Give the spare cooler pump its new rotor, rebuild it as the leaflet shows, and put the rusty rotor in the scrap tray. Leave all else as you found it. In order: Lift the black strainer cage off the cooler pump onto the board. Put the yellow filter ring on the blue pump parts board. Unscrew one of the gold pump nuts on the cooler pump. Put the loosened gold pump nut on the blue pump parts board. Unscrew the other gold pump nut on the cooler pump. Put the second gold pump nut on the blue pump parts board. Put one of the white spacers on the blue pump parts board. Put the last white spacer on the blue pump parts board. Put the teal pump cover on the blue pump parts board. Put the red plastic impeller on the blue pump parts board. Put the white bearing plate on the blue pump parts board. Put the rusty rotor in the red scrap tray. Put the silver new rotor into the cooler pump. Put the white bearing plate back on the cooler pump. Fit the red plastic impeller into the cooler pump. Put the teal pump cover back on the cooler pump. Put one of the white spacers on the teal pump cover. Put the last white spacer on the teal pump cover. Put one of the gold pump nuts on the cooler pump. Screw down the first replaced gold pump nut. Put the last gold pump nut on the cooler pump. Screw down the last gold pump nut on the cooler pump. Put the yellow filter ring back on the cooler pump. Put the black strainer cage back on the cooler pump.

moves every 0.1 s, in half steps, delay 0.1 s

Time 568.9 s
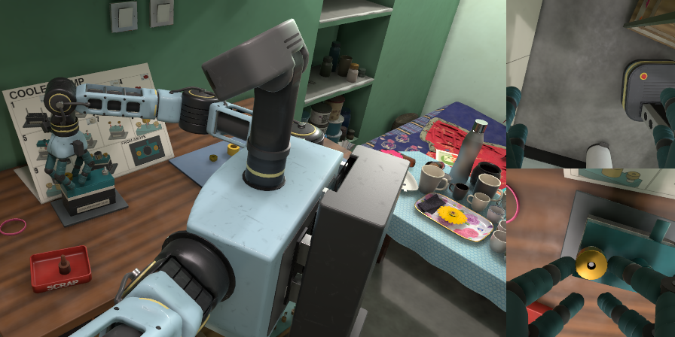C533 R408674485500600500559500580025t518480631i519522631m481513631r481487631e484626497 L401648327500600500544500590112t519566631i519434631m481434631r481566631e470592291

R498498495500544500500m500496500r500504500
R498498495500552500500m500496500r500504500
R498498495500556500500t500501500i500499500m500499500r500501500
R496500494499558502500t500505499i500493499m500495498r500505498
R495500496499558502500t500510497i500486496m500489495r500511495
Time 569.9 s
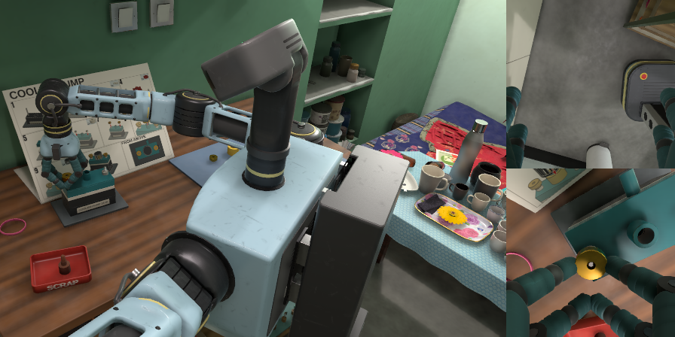C533 R405674483500600501599500513019t518483630i519518630m481506629r481494629e481626493 L401648327500600500544500590112t519566631i519434631m481434631r481566631e470592291

R493498502500558500500
R493498502500558500500
R494498504500558500500
R494498504501558503500
R496498505501558503500
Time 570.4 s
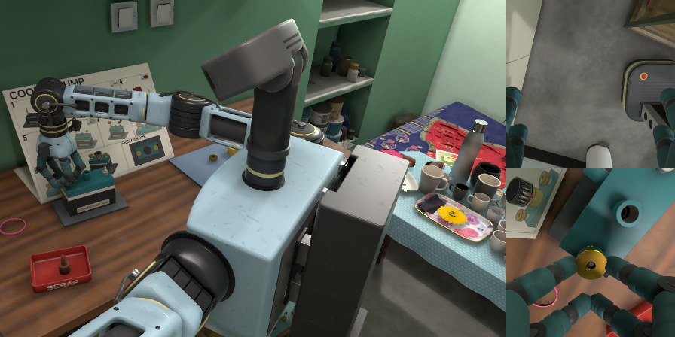C533 R402674483500600501595500468019t519483631i519518630m481506629r481494629e479626490 L401648327500600500544500590112t519566631i519434631m481434631r481566631e470592291

R496498505500558500500
R496498505500558500500
R497498508500558500500
R497498508499558502500
R499498508499558502500
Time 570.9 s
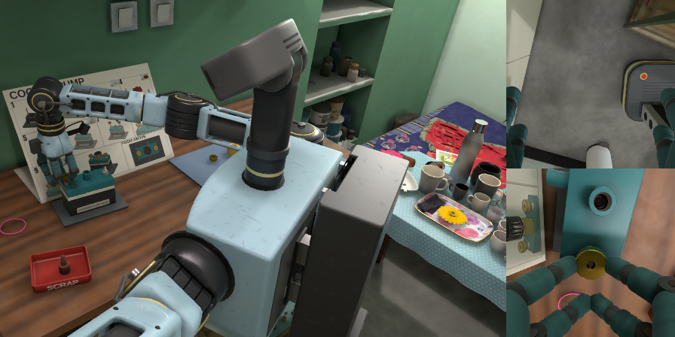C533 R401674484500600501571501430019t519483631i519518630m481506629r481494629e477625487 L401648327500600500544500590112t519566631i519434631m481434631r481566631e470592291

R499498508502556501500
R499498508502556501500
R501498509500558500500
R501498509500558500500
R503498510500558500500
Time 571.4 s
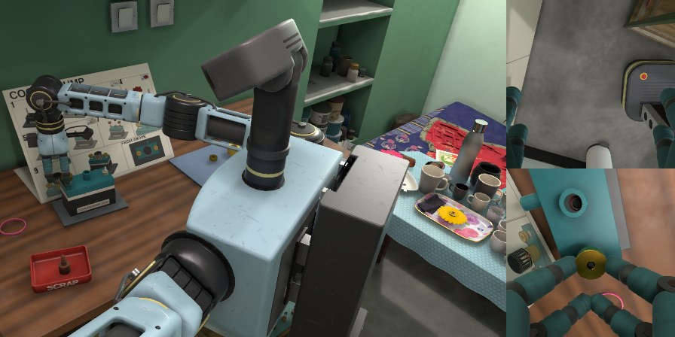C533 R400674486500600501533501406019t519483631i519518630m481506629r481494629e476624485 L401648327500600500544500590112t519566631i519434631m481434631r481566631e470592291

R503498510500558500500
R506498508499558502500
R506498508501558503500
R506498508500558500500
R507498509500558500500
